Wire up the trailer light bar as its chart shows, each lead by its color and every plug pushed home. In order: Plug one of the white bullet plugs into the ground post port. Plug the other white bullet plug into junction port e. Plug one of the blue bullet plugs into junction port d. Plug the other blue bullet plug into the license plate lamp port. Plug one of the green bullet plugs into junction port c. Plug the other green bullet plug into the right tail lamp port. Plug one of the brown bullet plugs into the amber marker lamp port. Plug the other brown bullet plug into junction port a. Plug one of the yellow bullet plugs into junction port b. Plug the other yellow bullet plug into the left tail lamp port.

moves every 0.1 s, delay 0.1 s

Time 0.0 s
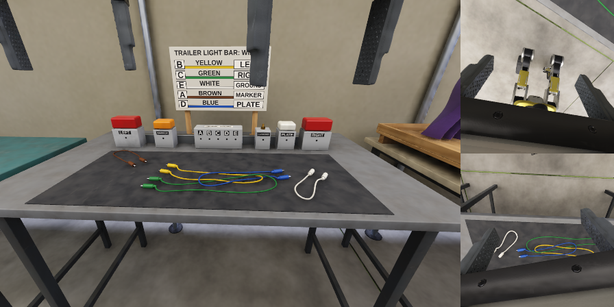C524 R519501302500600500403500477110e580480283 L450498318500600500597500523110e426477258 E487523

hold
B504500500
B514500500
B529500500
B542500500
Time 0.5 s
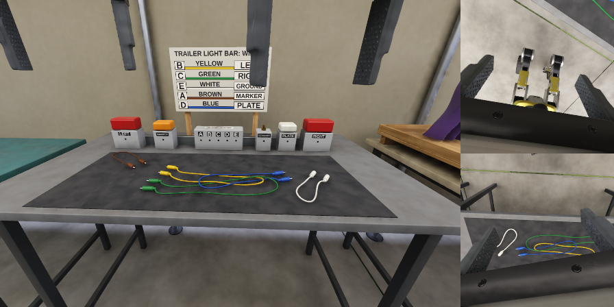C523 R519501302500600500403500477110e580480284 L450497317500600501597500523110e426477259 E487523

B551500500
B557500500
B560500500
B559500500
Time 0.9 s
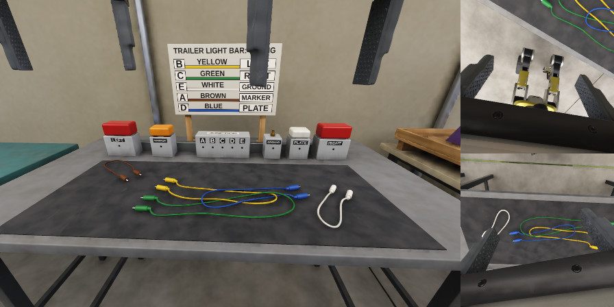C524 R520501302500600500403500477110e580480283 L450498318500600500597500523110e426477258 E487523

B553500500
B544500500
B533500500
B520500500
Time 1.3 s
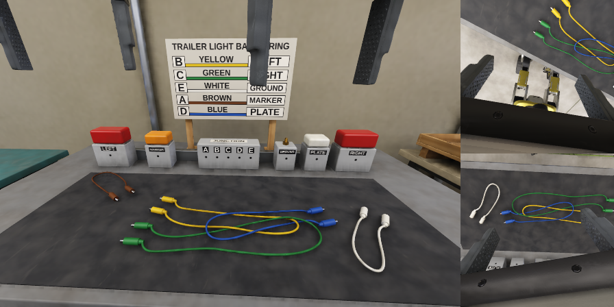C524 R520501302500600500403500477110e580480283 L450498318500600500597500523110e427477258 E487523

B507500497
B504500486
B509500470
L501501502 B516499454
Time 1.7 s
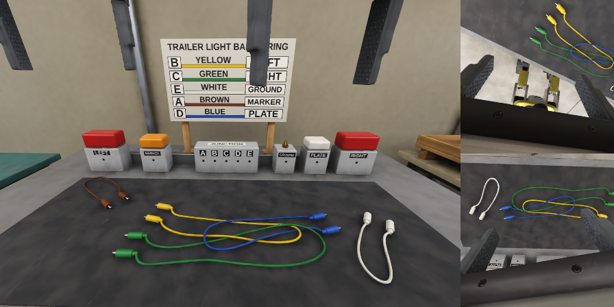C523 R519501302500600500403500477110e580480284 L450497317500600500597500523110e426477259 E487523

R501501502 B519499444
B520499441
B519499446
B515499459
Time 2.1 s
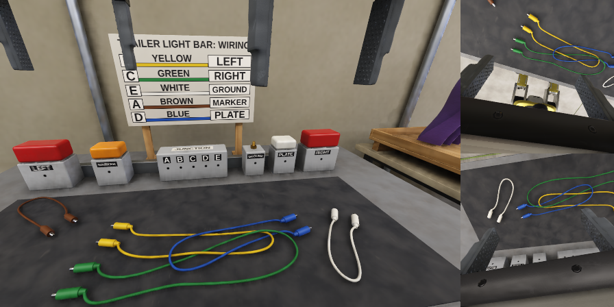C524 R520501302500600500403500477110e580480283 L450498318500600500597500523110e427477258 E487523

B508500476
hold
R499499499 L499499498
hold
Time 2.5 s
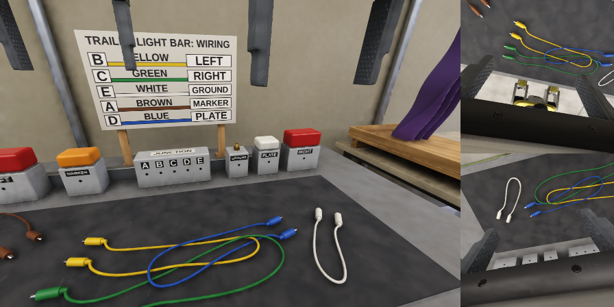C524 R520501302500600500403500477110e580480283 L450498317500600500597500523110e427477259 E487523

hold
hold
R500499500 L500499500
R500494500e500494500 L500494500e500494500
R500486500e500486500 L500487500e500486500
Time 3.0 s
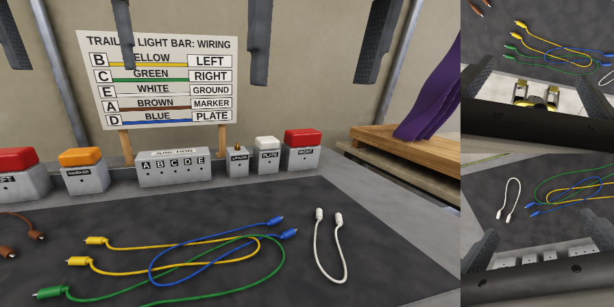C524 R520501302500600500403500477110e580480283 L450497317500600500597500523110e427476258 E487523

R500480499e500480500 L500480500e501481500
R500476500e498478500 L500475500e504479501
R500476500e498478500 L500475500e504478500
R500477500e499478499 L500477500e503478499
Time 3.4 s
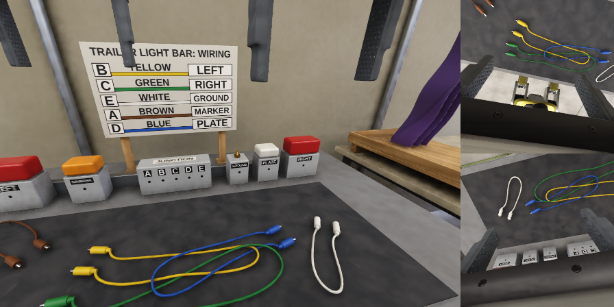C524 R520499302500600500403500477110e580479283 L450496317500600500597500523110e428475259 E487523

R500479500e500479500 L500480500e500479500
R500479500e500479500 L500479500e501479500
R500481500e500480501 L500480500e499480500
R500481500e500480501 L500480500e498480500
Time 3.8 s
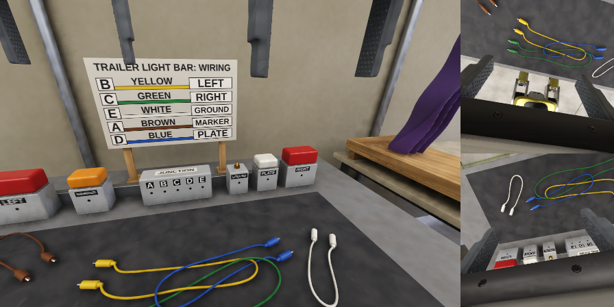C524 R520499302500600500403500477110e579479283 L450496317500600500597500523110e428475258 E487523

R500479500e500479500 L499480500e500479500
R500479500e500479500 L500480500e500479500
R500483500e502481501 L500483500e496481501
R500490500e503485501 L500490501e494485500
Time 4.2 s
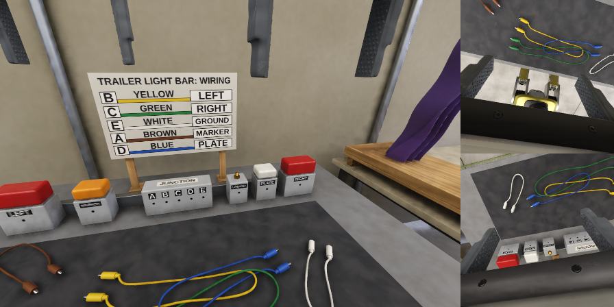C524 R520499302500600500403500477110e580479283 L450496317500600500597500523110e427475259 E487523

hold
hold
hold
hold
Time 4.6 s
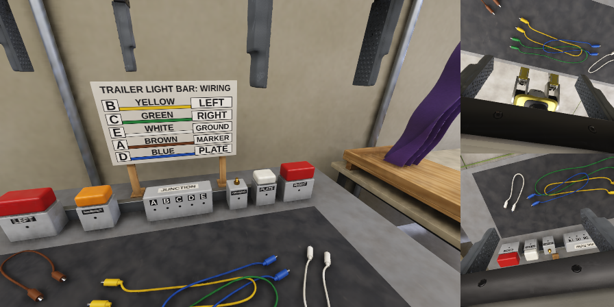C524 R520501302500600500403500477110e580480283 L450498318500600500597500523110e426477258 E487523

L500499499 E501501
E509514
E526539
E543564
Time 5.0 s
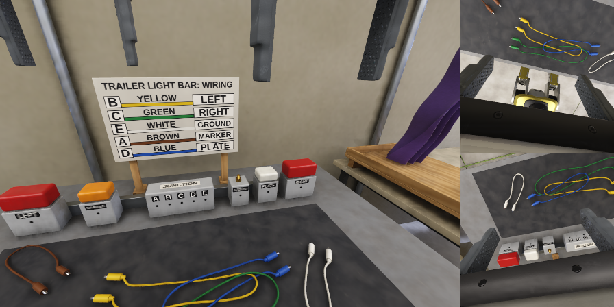C527 R522500302500600500402500481110e582479280 L453496319500600500598500520110e428475261 E489527

E550574
E541560
hold
hold
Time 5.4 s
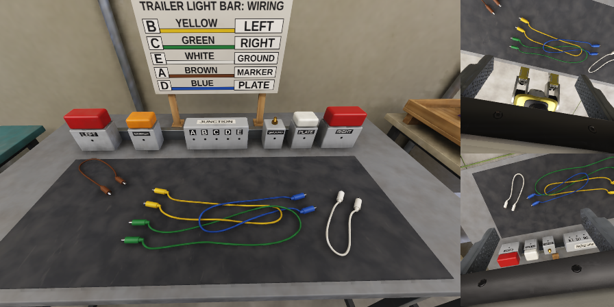C542 R535494298500600500400500499110e590474267 L470491329500600500600500501110e435470276 E499542

hold
hold
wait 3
R501502501500502500500
R502504501499505500497
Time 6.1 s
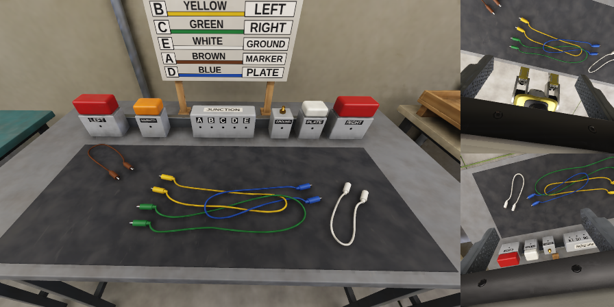C543 R536494298500600500400500500110e591474266 L472491329500600500600500500110e435470277 E500543

R503507501499509500500
R503509502498511500500
R504511502498514501500
R505513503498516501495
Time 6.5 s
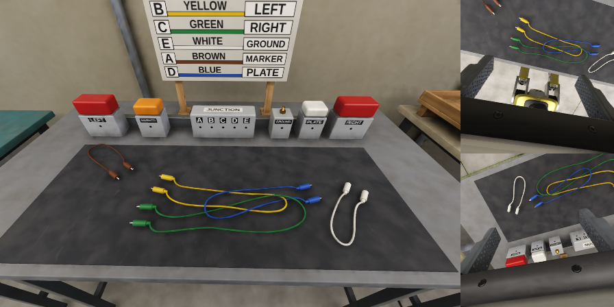C543 R537498299500600498401500515107e593475266 L472491329500600500600500500110e435470277 E500543

R506514503498517501500e507502496
R505515504498517501497e506502496
R505515503498517501500e506503497
R505514503497517501500
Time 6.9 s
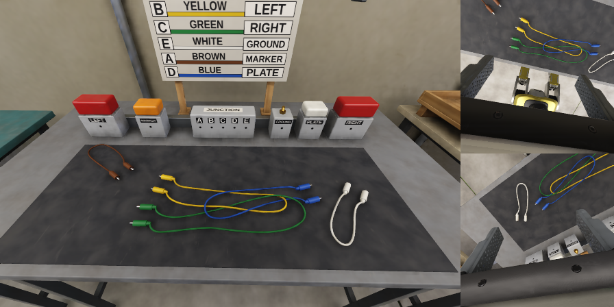C543 R540504300497600495408500540099e596476264 L472491329500600500600500500110e435470277 E500543

R504514503498518501500
R504514503498518501495
R504514503498517502500
R504514503498517502497
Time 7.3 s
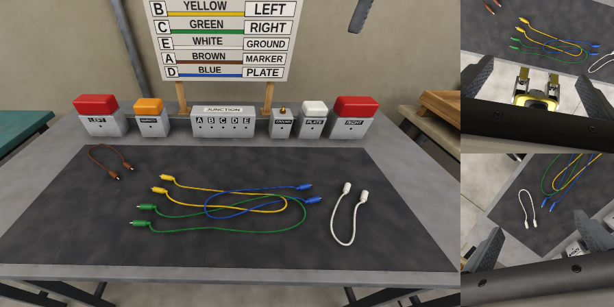C543 R541510302494600492422500563094e599479263 L472491329500600500600500500110e435470277 E500543

R505514503498517501500e507504494
R505514503499517502500e507503493
R505514503499517502500e509506495
R505514504499517502495e510509499
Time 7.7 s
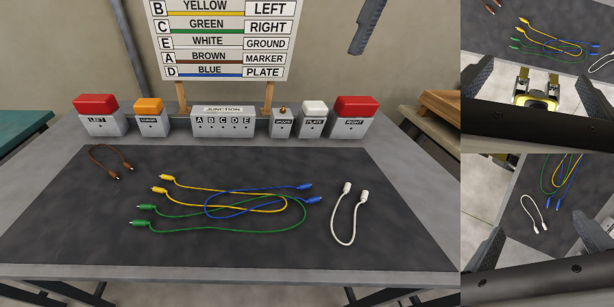C543 R544517303489599492442500581091e603481261 L472490329500600500600500500110e435470277 E500543

R505515504499517502500e511510499
R505515503499517502497e511512500
R505514503499517502500e512515501 L500500500
R505513504499517503500e512516501
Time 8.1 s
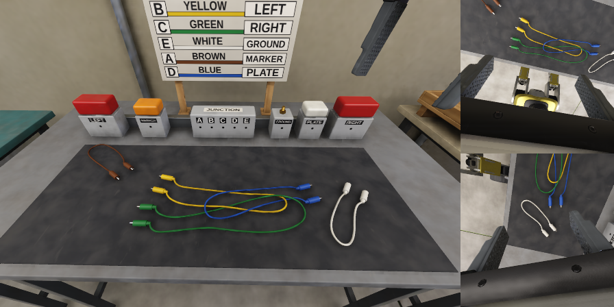C543 R546523305484599494465500594083e608486261 L472491329500600500600500500110e435470277 E500543

R505514504499517503500
R504514504500517502495
R505514504500517502500e509511497
R505513504500517502497e511515499
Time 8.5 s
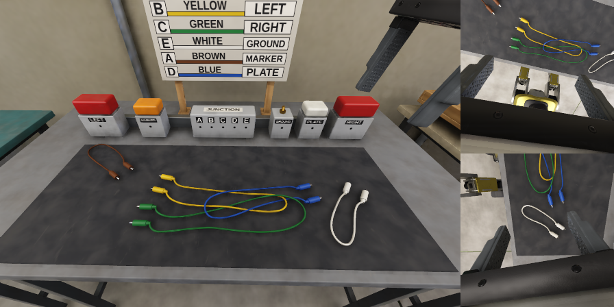C543 R548529306479598498491500600078e612491260 L472491329500600500600500500110e435470277 E500543

R505514505500517503500
R504515505500517503500
R504514505500517502500
R504514505501517502495
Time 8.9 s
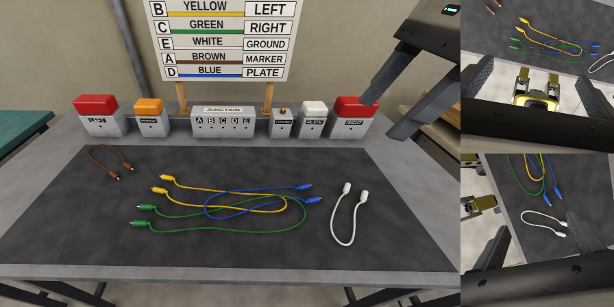C543 R550536308476597504517500599075e616497259 L472491329500600500600500500110e435470277 E500543

R505514505501518502500
R506514505501518502497
R506514505501517502500
R506514505501517502500
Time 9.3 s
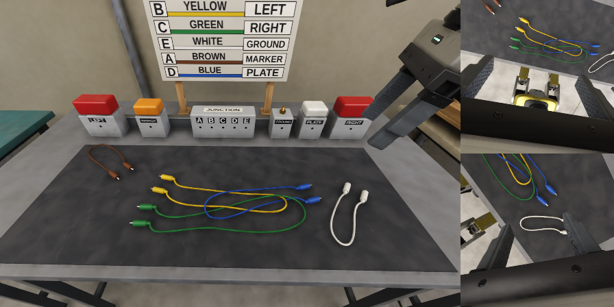C543 R552542311475596512543500590067e619501256 L472491329500600500600500500110e435470277 E500543

R506514505501517502500
R505514505502517502495e506513496
R505514505502517502500e507516497
R506514505502517502497e506515498
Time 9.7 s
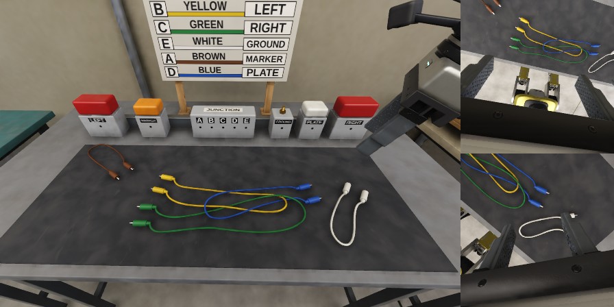C543 R554548313476595521565500576062e622506254 L472490329500600500600500500110e435470277 E500543

R507514504502517502500
R507514504502517501500
R506514504502517501500
R506514505502517501495
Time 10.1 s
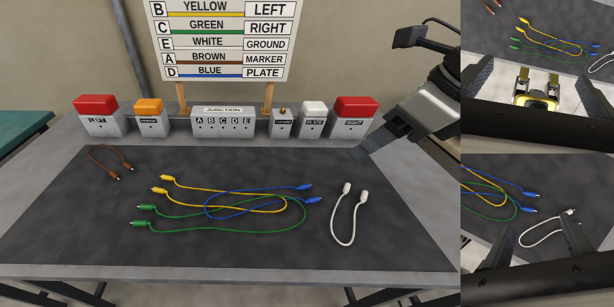C543 R557555315480594529583500556059e624511253 L472491329500600500600500500110e435470277 E500543

R506515505502517501500
R506515505502518501497
R506515504502518501500e502509502
R507514505502517501500e501508503
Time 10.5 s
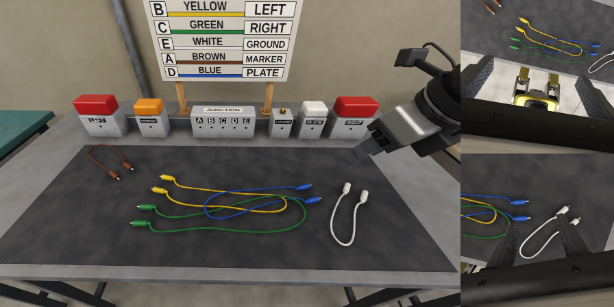C543 R560561317487592536595500532051e624514253 L472491329500600500600500500110e435470277 E500543

R508514505502517501500e499502503
R507514505503517500495e499502505
R507514504503517500500
R508514504502517500497
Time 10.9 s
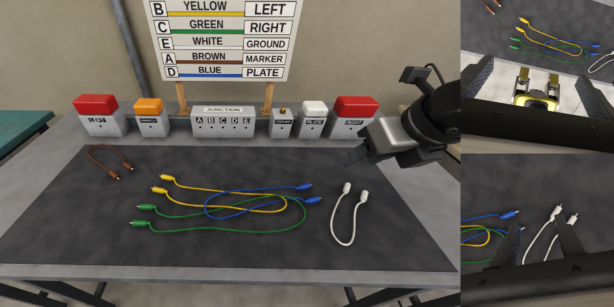C543 R563568319497591542600500507046e624515255 L472491329500600500600500500110e435470277 E500543

R508513504502518500500
R507513504503518499500e498503511
R507514504503517499500
R508515503502517500495
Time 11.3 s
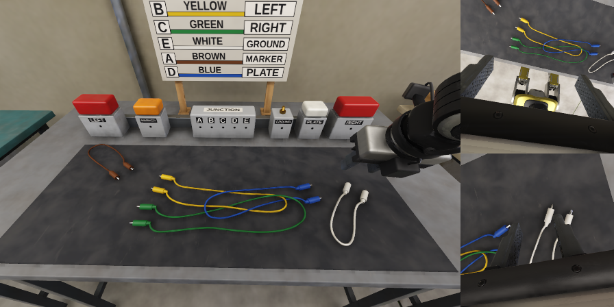C543 R567574321509589545598500480043e623516260 L472491329500600500600500500110e435470277 E500543

R508514503502517499500
R507513503502517499500
R506512502502515499500
R506510501501513499497
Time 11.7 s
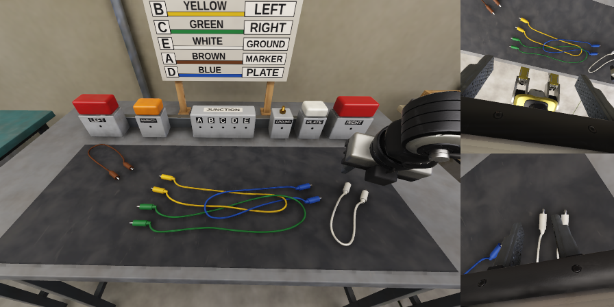C543 R570580322521588543590500456038e620516266 L472491329500600500600500500110e435470277 E500543

R504508501501509499500
R502505502501506500500
R501502501
R501500500500501500500
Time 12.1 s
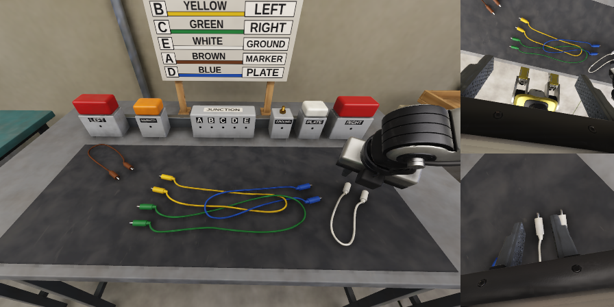C543 R571583323527587542583501444035e619516269 L472491329500600500600500500110e435470277 E500543

R500500500
hold
hold
R500501500
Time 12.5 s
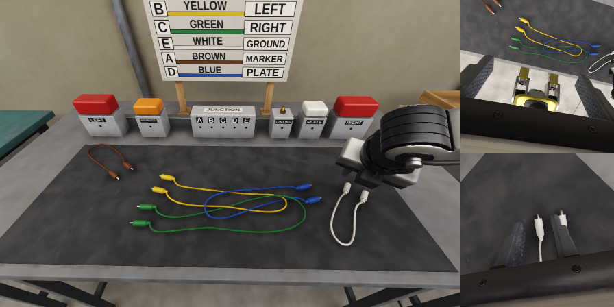C543 R571583323527587541583500444035e618516269 L472491329500600500600500500110e435470277 E500543

R500502500
R500503499
R500504499500501499500
R500505500
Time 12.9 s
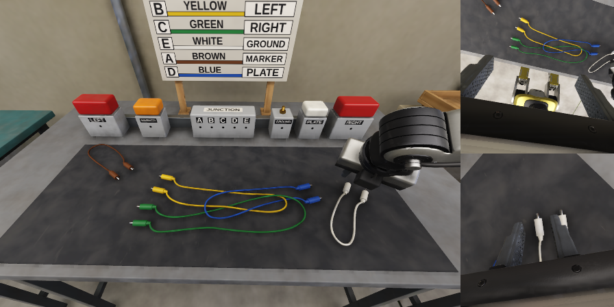C543 R571584323528587541583500444035e618517270 L472491329500600500600500500110e435470277 E500543

R499505500500501500497
R499505500
R499505500500501500500
R500506500
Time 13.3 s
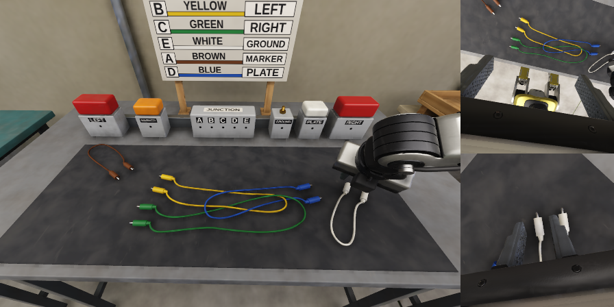C543 R571586323529587541582500443032e617517271 L472491329500600500600500500110e435470277 E500543

R500506500500501500500
R499505500
R499505500500501500497
R500506500500501500500
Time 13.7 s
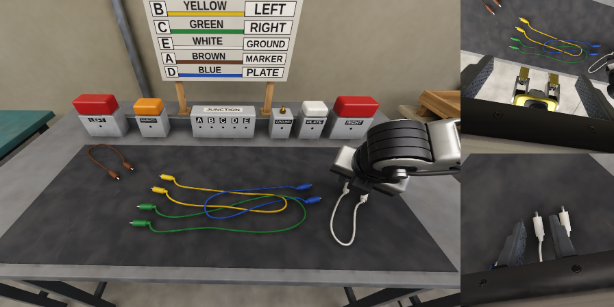C543 R571589323529587541581500441029e617518272 L472491329500600500600500500110e435470277 E500543

R500506500500501500500
R500505500500501500500
R500504500500501500500
R500503500500501500500
